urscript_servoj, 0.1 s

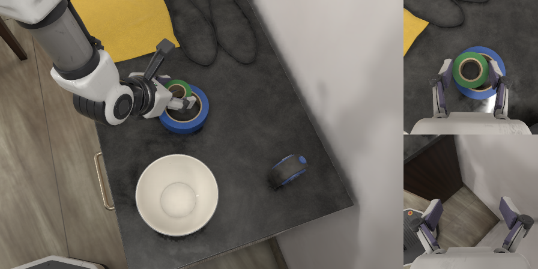R joints 143 35 105 49 -24 60, 615 -317 202, 51 54 -67, 75 -66 4, 96. L joints 126 20 119 26 42 161, 582 407 60, 59 34 -73, 49 -87 -1, 61. Torso joints 630. Camera 500 63 644, 16 37 -92, 95 -32 3
servoj([2.5026, 0.6127, 1.8387, 0.8532, -0.4195, 1.0467]) # right
rq_move(0) # right
servoj([2.1949, 0.3455, 2.0744, 0.4587, 0.7342, 2.8121]) # left
rq_move(93) # left
set_torso([0.630])

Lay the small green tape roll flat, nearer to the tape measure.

servoj([2.5023, 0.6136, 1.8381, 0.8528, -0.4208, 1.0466]) # right
servoj([2.1514, 0.2472, 1.9133, 0.4810, 0.5880, 2.8038]) # left
rq_move(119) # left
